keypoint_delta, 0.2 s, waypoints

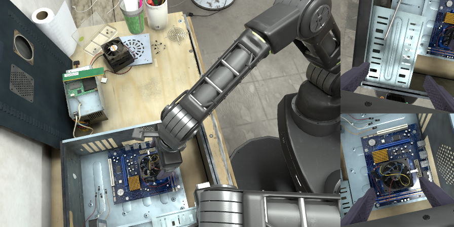R -55 766 198, -25 97 -5, -21 0 98, 88. L 65 663 25, 0 100 0, -18 0 98, 110. Camera 885, -3 91 41, 100 3 0

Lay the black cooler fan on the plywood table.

R498512500 L500500500500500500500500500
